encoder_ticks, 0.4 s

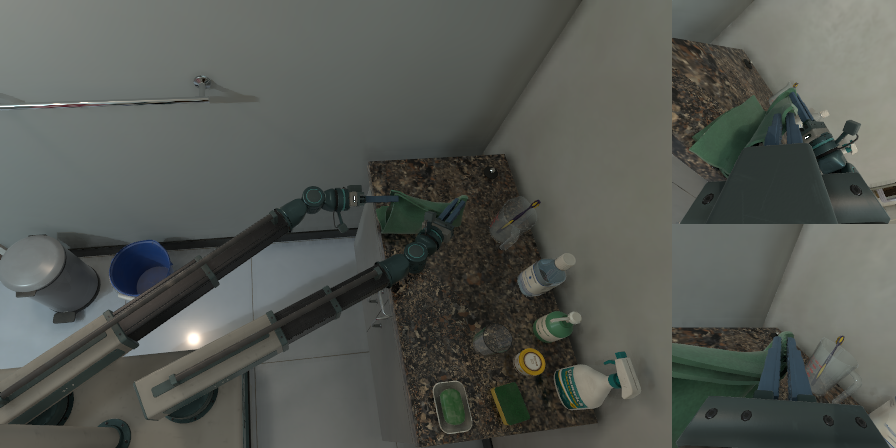R joints 67 129 129 76 -22 83, 472 -948 1013, 69 -72 -9, -66 -68 33, 8. L joints -57 212 211 80 -34 -19, 503 -757 1012, 0 -100 -10, -45 -9 89, 6. Torso joints 547. Camera -75 -442 2075, 43 -12 -90, -12 -99 7
2810,129,129,2916,1802,2995,8,1403,212,211,2960,1664,1836,6,547

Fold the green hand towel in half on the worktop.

2811,129,129,2915,1801,2992,4,1404,212,211,2959,1664,1838,7,594
